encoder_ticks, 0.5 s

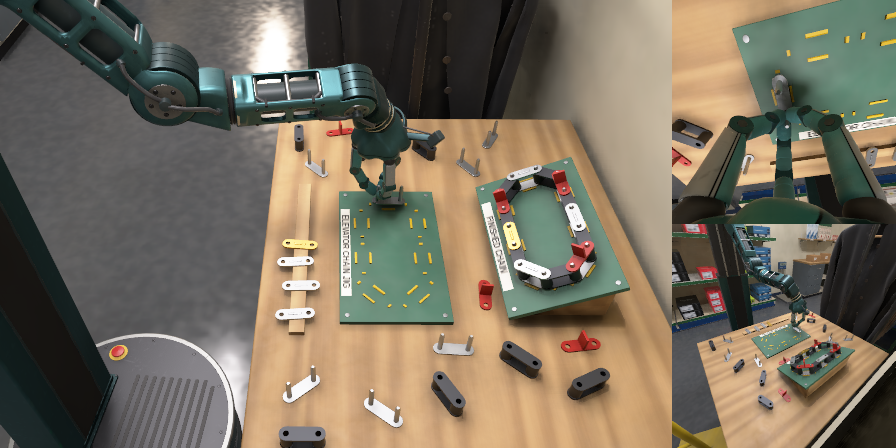R joints -15 30 59 26 -57 133, 574 175 46, 3 -2 -100, -60 -80 0, 0, tips 0 -5 152, 9 5 152, -8 5 152. Torso joints 811. Base. Camera 561 -631 752, -6 71 -70, 100 8 1
1873,2387,2720,2349,1398,3564,0,0,-5,152,9,5,152,-8,5,152,811,0,0,2048

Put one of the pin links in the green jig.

1873,2389,2701,2354,1413,3555,11,1,9,143,-16,-8,133,15,-2,137,811,0,0,2048
